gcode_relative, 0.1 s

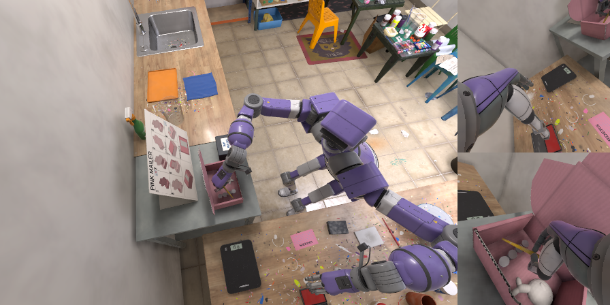R 607 -6 48, 0 0 -100, 90 43 0, 0, tips 17 37 106, 19 55 107, 6 45 65, -10 42 57. L 340 456 168, 0 0 -100, -100 0 0, 96, tips 15 12 123, 21 -106 124, 4 -106 125, -13 -107 122. Base. Camera 633 324 1065, -9 -44 -89, -97 25 -3

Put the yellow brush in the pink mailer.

T1 G91 G1 X-1.7 Y-0.3 Z-11.1 A0.0 B0.0 C0.0 S0.1
